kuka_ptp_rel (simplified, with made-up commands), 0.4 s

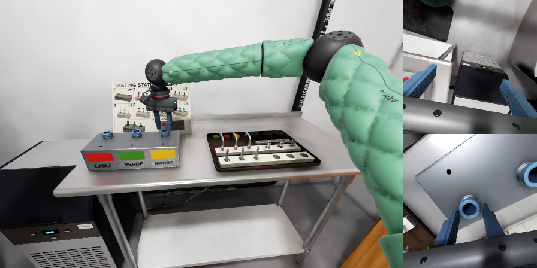R joints 117 18 -106 94 -65 82 -91, 752 84 1070, 0 0 -100, 31 95 0, 38. L joints 18 113 6 121 122 -98 31, 485 515 1201, 0 0 -100, 0 100 0, 110. Torso joints 555. Base. Head -6 27. Camera 151 -4 1343, 88 -10 -46, -10 -99 0

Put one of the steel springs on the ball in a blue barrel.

R: PTP_REL {A1 1.65, A2 1.08, A3 -0.02, A4 0.15, A5 1.37, A6 0.95, A7 -1.00}
